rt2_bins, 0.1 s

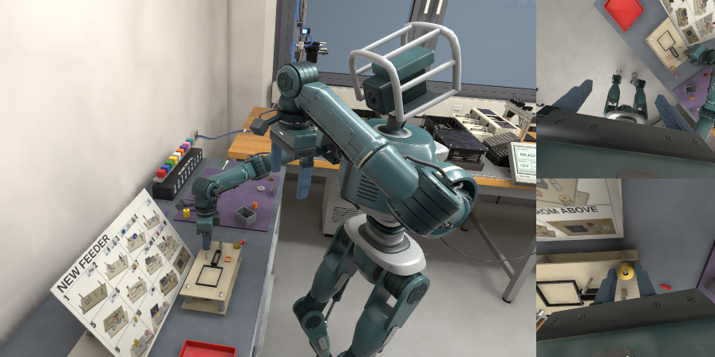R 502 -221 81, 0 1 -100, -38 -93 0, 32. L 403 105 476, 0 0 -100, 0 -100 0, 110. Base. Camera 721 656 824, -39 -79 -48, -91 41 5

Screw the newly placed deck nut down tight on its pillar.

0 128 128 128 129 128 168 181 128 128 128 128 128 128 0 128 128 128
